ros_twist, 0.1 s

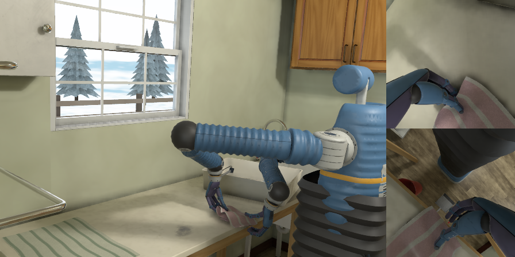R 366 181 17, 89 0 -46, -46 1 -89, 53, tips 15 7 144, 23 75 142, 6 76 142, -11 76 137. L 525 175 23, -64 0 -77, -77 0 64, 3, tips 14 -23 145, 22 -40 142, 8 -41 142, -10 -43 138. Camera -521 1585 703, 66 -73 -16, -73 -68 5

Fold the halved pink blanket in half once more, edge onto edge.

right_twist: {linear: {x: 0.028, y: -0.003, z: -0.037}, angular: {x: -0.01, y: -0.29, z: 0.00}}
right_gripper: {position: 0.046}
right_thumb: {thumb_x: 0.000, thumb_y: -0.018, thumb_z: -0.004}
right_index: {index_x: -0.005, index_y: 0.013, index_z: 0.000}
right_middle: {middle_x: 0.000, middle_y: 0.010, middle_z: 0.000}
right_ring: {ring_x: 0.000, ring_y: 0.000, ring_z: 0.000}
left_twist: {linear: {x: -0.005, y: -0.003, z: 0.000}, angular: {x: 0.00, y: 0.00, z: 0.00}}
left_gripper: {position: 0.000}
left_thumb: {thumb_x: 0.000, thumb_y: 0.000, thumb_z: 0.000}
left_index: {index_x: 0.000, index_y: 0.000, index_z: 0.000}
left_middle: {middle_x: 0.000, middle_y: 0.000, middle_z: 0.000}
left_ring: {ring_x: 0.000, ring_y: 0.000, ring_z: 0.000}
